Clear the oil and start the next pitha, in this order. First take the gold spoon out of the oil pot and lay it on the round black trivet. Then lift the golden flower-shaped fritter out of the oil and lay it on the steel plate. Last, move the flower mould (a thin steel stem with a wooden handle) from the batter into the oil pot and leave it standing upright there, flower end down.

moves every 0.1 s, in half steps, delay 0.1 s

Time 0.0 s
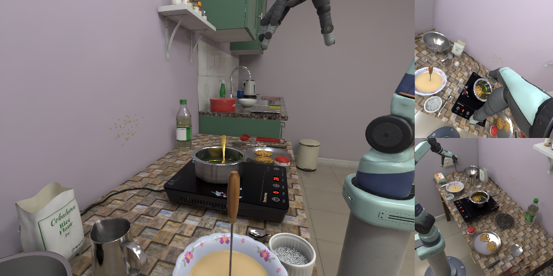C516 R545485363500600500405500530096t515488623i521606624m504606625r487607622l472604602e659451394

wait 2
Ri501500500r500489501l500498501
Ri502500500m501500500r500458494l502476507
Rm502500500r502437467l506446496
Rm502500500r503452448l507440467
Ri501500500l504464455
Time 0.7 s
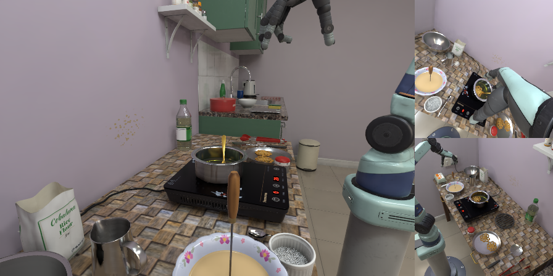C516 R545485363500600500405500530096t515488623i523605624m505606625r489548600l476559604e659451394

Rl501491467
Rl500501488
Rt500501500m500499500r500501495l501501495
R499502504l501501497
R496508510503498500500i500498501r500500497
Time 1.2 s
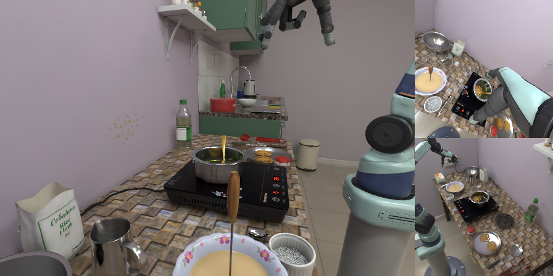C516 R545485363500600500405500530096t515488623i524605624m506606625r490540568l479539561e659451394

R492514520504498498500t500501501m500498500l500500499
R486522529507496498500t500503501i500498501m500499500
R481530540510496498500i500497501m500497500
R473538549513494498500i500499500m500499500
R469548562516492498500t500504501i500497500m500495500
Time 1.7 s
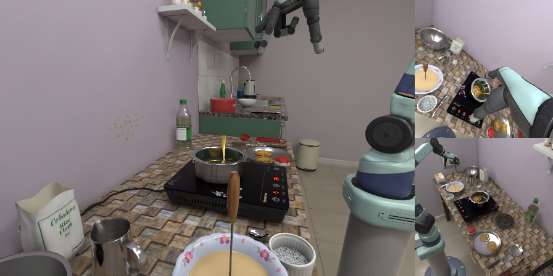C516 R542489369501600505404499527096t515492624i524601626m506603625r490540566l479539560e658450395

R466556573517490497500t500505500m500495500
R464560581520490497500i500501499m500495500
R461562584520490497500t500503500i500502498m500495500
R459562583521490498500t500505499i500497498m500495500e471494525
R459564580521488498500t500502499i501504498m500495500e472498506
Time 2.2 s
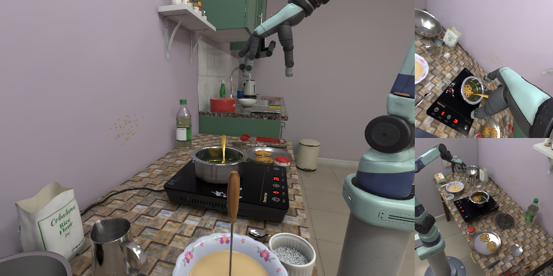C516 R536499383502599516402499522082t515498625i523595628m506596625r490540566l479539560e654449400

R459564580521488498500t500503499i501510497m500495500e474500486
R461564584520490497500t500502500i500509499m501500500
R461566584520490497500t500510501i500493501m500496500r500500499l500500499
R461568584520490497500t500506500i500492500m500495500r499500500l500501500
R459570583520490497500i500490499r500500501
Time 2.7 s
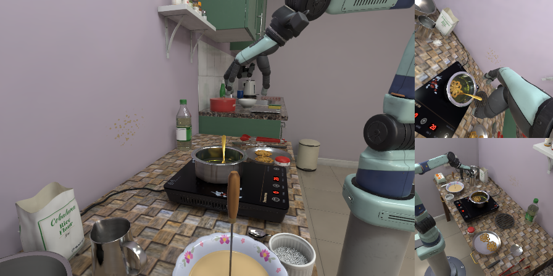C516 R528512399503595530401499514072t515506625i524596626m506590625r490540566l479539559e649449398

R458568584521490498500t500502500i500492499m500495500r500500501
R458566584521490498500t500504500i500488500m500495500
R458562584520488500500i500493500m500495500l500499500
R462562583518490498500t500504500i500495500m500495500
R466562579516490498500t500504500i500495500m500495500
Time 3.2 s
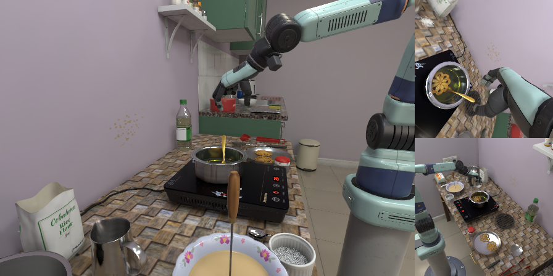C516 R520525416502590543400499507056t515511624i524582625m506582625r490540566l478539560e640452387

R475566570513492498500t500504500i500495500m500496500
R483570561t500504500
R491568553506498500500t500508499i500496500m500495499r500500499l501500499
R498562545t499500500i500499500m500499500l501500500
R502550535501500501500t500499500m500501500
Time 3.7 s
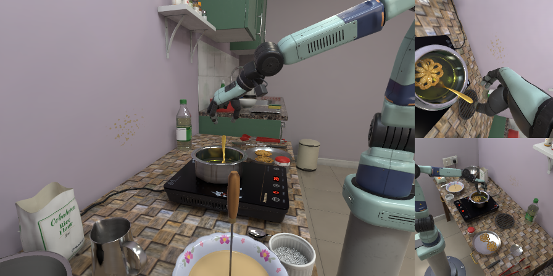C516 R515539430501587550400500503041t515519624i524576625m506575625r490540566l479539559e627455382

R502538527
R500524517
R499514510
hold
hold
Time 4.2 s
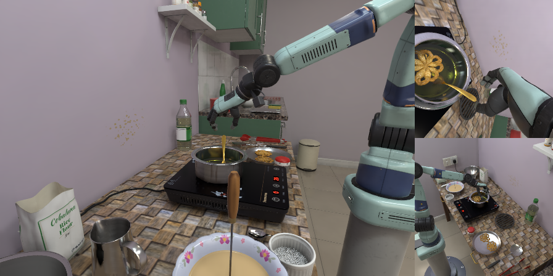C516 R515544434501587550400500502045t515517624i524576625m506577625r490540566l479539560e624456382

hold
Rm500499500
R501504501
R503508503t500501500m501500500
R503514506t500506500i500497500m500498500l500500499
R500520508501502499500t500503500m500497500l500501500
R500528511t501510498i500495499m499495499l500500499
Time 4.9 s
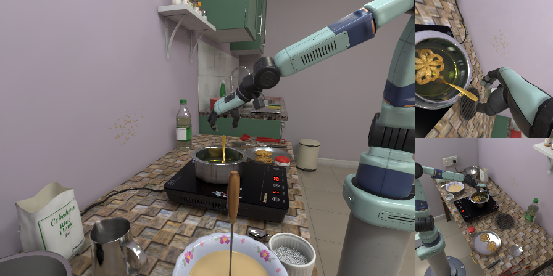C516 R516545435501587550400500502040t515520624i524575625m506575625r490540566l479539559e624456382

R500536514503502500500t500501500i500498500m500497500l500500501
R502540516t500507499i500497500m500497500l500500499
R502542516503502500500t499498501i500499501m500499501l500500501
R502538516t500505499i500497499m500497499l500500499
R502532516t500497501i500501500m500501500l500500501
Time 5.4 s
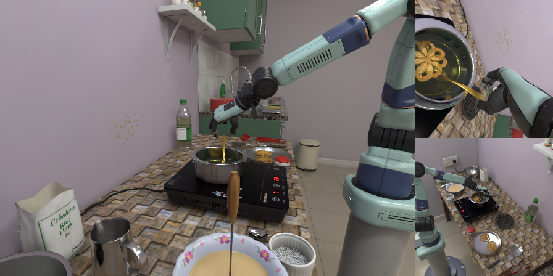C516 R516553438502586551400500504030t515526624i524570625m506570625r490540566l479539559e618459380

R502524513i500500501m500500501
R502516510i500501501m500501501
R500510506i500499500
hold
hold
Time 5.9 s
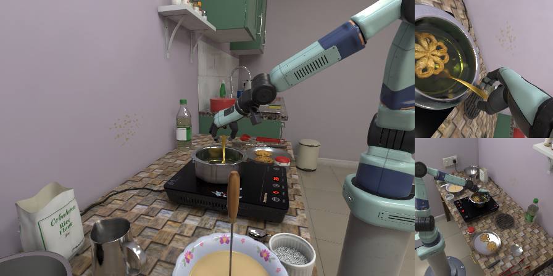C516 R516556439502586551400500504032t515523625i524570626m506571626r490540566l478539560e616460380

hold
R500502500t500502500i500499500m500499500
R500504500t500507499i500497499m500497499l501500499
Rt500505500i500495500m500495500l501500500
Rt500505500m500495500
Rt500503500i500496500m500495500
Rt500504500i500495500m500495500
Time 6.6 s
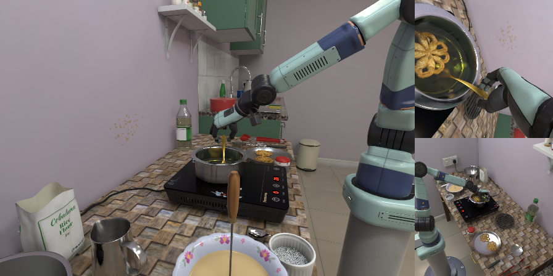C516 R516557440502586551400500504022t515529624i524566625m506566625r490540566l479539560e615460379

Rt500504500i500495500m500495500
Rt500504500i500495500m500495500
Rt499500500i500495500m500495500
Rt500505498i500498499m500498499
Rt501514495i499495497m500496497r500501498l500500498
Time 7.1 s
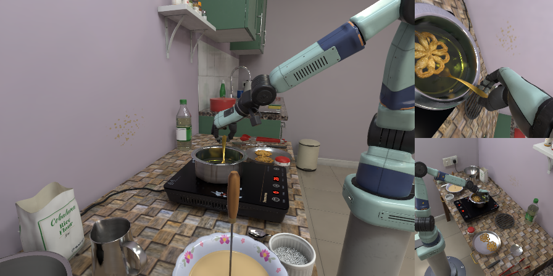C516 R516557440502586551400500504013t515532625i524560626m506559626r490540566l479539560e615460379

Rt502522492i498491496m499491495r500500497l500500497
Ri498491497r500500497
Rr500500497l501500497
Rr500500497
Rr500500497l501501498
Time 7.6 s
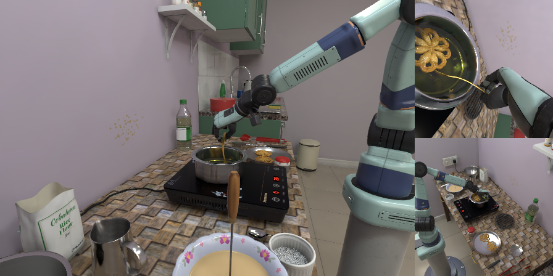C516 R516557440502586551400500504000t516546620i523554624m505552622r490540561l479539556e615460379

Rr500500497l500500498
Rt501509497m500496499l500500498
Rr500501498l500500498
Ri499493498l500501498
Rt501510496i499492498m500495498
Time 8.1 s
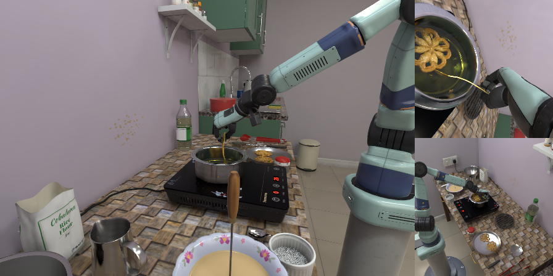C516 R516557440502586551400500504000t516546621i523554624m505552623r491540558l479540553e615460379

Rr499501499l500501499
Rt499489503i501504501m501507502r500499509l500499508
Rr500499509
hold
Rm500502501
